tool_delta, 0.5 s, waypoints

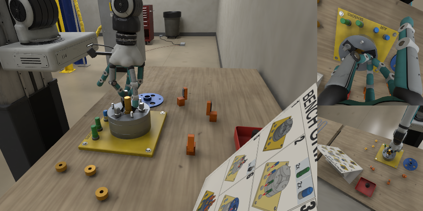R -115 272 629, -12 99 -5, 71 12 69, 8, tips 0 -11 146, 100 -32 140, 6 10 146, -8 10 147, -89 -29 145. Base. Camera 392, -2 46 89, 100 4 0

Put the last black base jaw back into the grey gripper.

R499501507498497495492t499514491i500500500m490492493r511486490l500500500
